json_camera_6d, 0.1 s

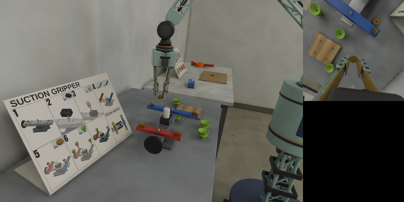R 49 -39 1114, -7 92 39, -99 -2 -13, 29. Base. Camera 500, 6 -92 -38
{"arm": {"position": [0.049, -0.039, 1.114], "rotation": [0.114, 0.392, -0.913, -0.991, -0.017, -0.132], "gripper": 0.029}, "base": [0.000, 0.000, 0.000]}

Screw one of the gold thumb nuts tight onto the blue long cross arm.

{"arm": {"position": [0.062, -0.035, 1.075], "rotation": [0.432, 0.366, -0.824, -0.900, 0.115, -0.420], "gripper": 0.017}, "base": [0.000, 0.000, 0.000]}
